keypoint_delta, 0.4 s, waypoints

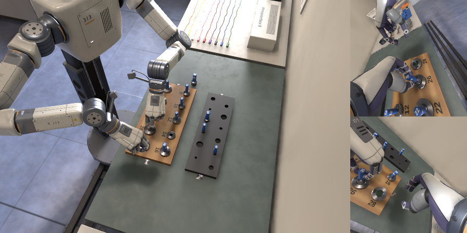R -150 866 478, 0 100 0, 97 0 -26, 36, tips 14 21 124, 24 72 125, 6 72 125, -9 40 66, -21 39 59. L -104 917 623, -9 100 -1, 6 2 100, 10, tips 16 -34 124, 23 -60 125, 6 -58 125, -10 -43 55, -22 -41 51. Camera 1009, 0 82 58, 100 0 0

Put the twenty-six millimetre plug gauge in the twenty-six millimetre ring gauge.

R500500501506500498497499500t500500500i500501500m500501500r500500500l501500499 L487506501518500488519500509t501488497i499506498m500505498r500500500l500500500
